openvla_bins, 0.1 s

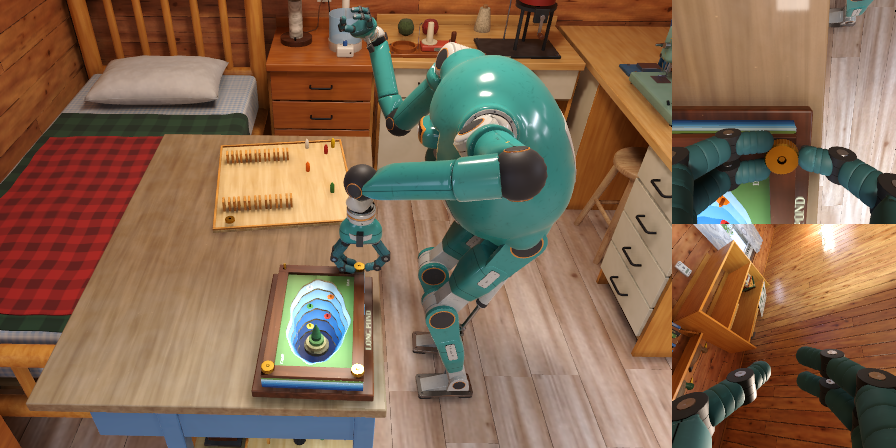R 43 -632 1722, -42 1 -91, 87 -27 -40, 20, tips 0 -20 145, 12 18 147, -12 18 147. L 53 101 1258, 1 78 62, 100 5 -8, 18, tips 0 18 130, 12 -16 131, -12 -17 131. Base. Camera 1765, 0 -78 -62

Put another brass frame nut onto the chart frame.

128 128 128 128 128 128 42 128 128 128 128 128 128 128 128 128 128 128 128 128 96 103 47 128 130 128 128 127 128 128 127 128 128 128 128
